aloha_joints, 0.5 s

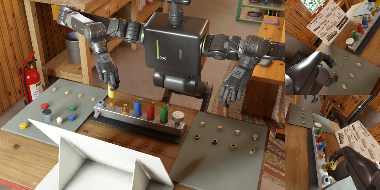R joints 132 49 -104 107 109 -57 8, 493 -124 153, 0 1 -100, 65 76 1, 21, tips 15 29 124, 24 64 125, 6 65 125, -10 42 56, -22 42 51. L joints 151 80 -114 115 100 -74 14, 440 336 163, 0 0 -100, -93 38 0, 29, tips 15 -25 124, 23 -68 125, 6 -69 125, -10 -40 66, -22 -39 60. Torso joints 182. Base. Camera 1540 442 896, -77 -32 -56, -38 92 0
[2.628, 1.390, -1.986, 2.006, 1.754, -1.299, 0.249, 0.30, 0.015, -0.025, 0.124, 0.023, -0.068, 0.125, 0.006, -0.069, 0.125, -0.010, -0.040, 0.066, -0.022, -0.039, 0.060, 2.305, 0.854, -1.809, 1.864, 1.901, -1.000, 0.137, 0.22, 0.015, 0.029, 0.124, 0.024, 0.064, 0.125, 0.006, 0.065, 0.125, -0.010, 0.042, 0.056, -0.022, 0.042, 0.051, 0.182, 0.000, 0.000, 0.000]

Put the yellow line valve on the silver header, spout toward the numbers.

[2.631, 1.391, -1.984, 2.007, 1.755, -1.301, 0.250, 0.30, 0.015, -0.025, 0.124, 0.023, -0.068, 0.125, 0.006, -0.068, 0.125, -0.010, -0.040, 0.066, -0.021, -0.039, 0.060, 2.287, 0.675, -1.809, 1.796, 1.853, -0.930, 0.259, 0.07, 0.016, 0.051, 0.116, 0.022, 0.053, 0.122, 0.006, 0.054, 0.121, -0.011, 0.042, 0.056, -0.022, 0.042, 0.050, 0.181, 0.000, 0.000, 0.000]
